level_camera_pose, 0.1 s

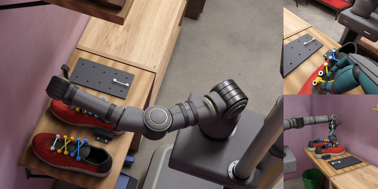R -65 1409 875, -25 86 45, 94 33 -11, 4, tips 12 28 104, 13 53 105, 5 37 62. Base. Camera 1515, 9 84 54, 99 -11 0
R484852469475586545594533489004t500500500i500500500m500500500 B500500500

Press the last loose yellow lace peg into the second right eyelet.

R482853469473586544593534489006t501498500
